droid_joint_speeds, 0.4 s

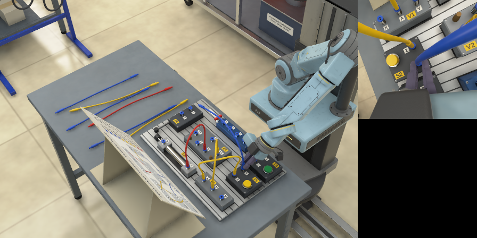R joints 100 -39 124 128 30 1 22, 491 203 75, 63 -16 -76, -25 -97 0, 9. Torso joints 455. Base. Camera 1201 881 1398, -37 -56 -74, -80 60 -5

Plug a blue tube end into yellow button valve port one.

[-0.04, 0.02, -0.06, -0.01, -0.02, 0.05, -0.02, 1.00, 0.002, 0.000, 0.000, 0.000]
